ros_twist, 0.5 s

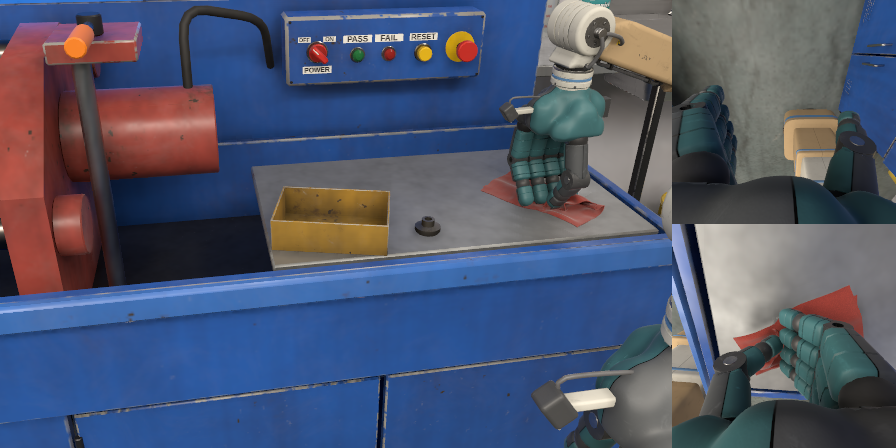R 413 -392 28, 0 -1 -100, 11 -99 1, 0, tips 0 -15 180, 43 4 183, 14 4 183, -14 4 183, -43 4 183. L 660 241 47, 0 0 -100, 0 -100 0, 156, tips 0 97 180, 43 -93 183, 14 -93 183, -14 -93 183, -43 -93 183. Camera 968 536 495, -18 -87 -46, -98 20 1

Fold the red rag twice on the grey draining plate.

right_twist: {linear: {x: 0.003, y: 0.018, z: 0.033}, angular: {x: 0.41, y: -0.07, z: 0.08}}
right_gripper: {position: 0.000}
right_thumb: {thumb_x: 0.000, thumb_y: 0.000, thumb_z: 0.000}
right_index: {index_x: 0.000, index_y: 0.000, index_z: 0.000}
right_middle: {middle_x: 0.000, middle_y: 0.000, middle_z: 0.000}
right_ring: {ring_x: 0.000, ring_y: 0.000, ring_z: 0.000}
right_little: {little_x: 0.000, little_y: 0.000, little_z: 0.000}
left_twist: {linear: {x: 0.001, y: 0.000, z: -0.001}, angular: {x: 0.00, y: 0.00, z: 0.00}}
left_gripper: {position: 0.156}
left_thumb: {thumb_x: 0.000, thumb_y: 0.000, thumb_z: 0.000}
left_index: {index_x: 0.000, index_y: 0.000, index_z: 0.000}
left_middle: {middle_x: 0.000, middle_y: 0.000, middle_z: 0.000}
left_ring: {ring_x: 0.000, ring_y: 0.000, ring_z: 0.000}
left_little: {little_x: 0.000, little_y: 0.000, little_z: 0.000}
